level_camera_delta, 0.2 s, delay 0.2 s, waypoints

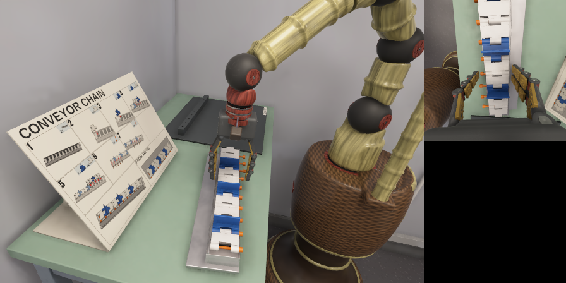R 79 420 553, 0 100 0, -100 0 9, 83. Camera 485, 3 51 86, 100 -6 0

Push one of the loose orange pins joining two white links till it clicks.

R500500500500499499472
